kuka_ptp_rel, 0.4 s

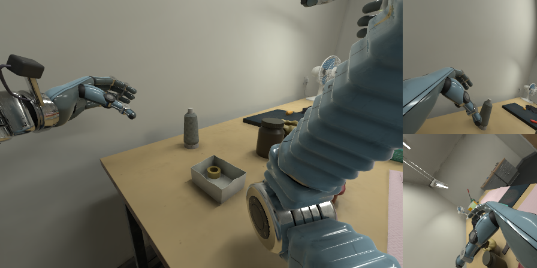R joints 112 10 10 129 137 115 -103, 609 -191 372, 91 40 5, 41 -91 -4, 108, tips 16 23 126, 25 155 127, 7 155 127, -11 156 122, -28 156 103. L joints 38 109 9 123 -142 32 -47, 692 203 210, 46 -77 -45, -88 -35 -31, 90, tips 16 -36 127, 25 -142 127, 6 -142 127, -11 -143 122, -28 -146 106. Torso joints 55. Camera 298 5 285, 93 5 -36, 6 -100 0

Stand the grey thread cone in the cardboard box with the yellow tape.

R: PTP_REL {A1 -0.25, A2 -0.09, A3 -0.02, A4 0.07, A5 0.03, A6 -0.09, A7 0.09}
L: PTP_REL {A1 8.05, A2 -2.51, A3 -6.55, A4 2.77, A5 1.02, A6 2.59, A7 -2.20}
L: GRIP(90.1)
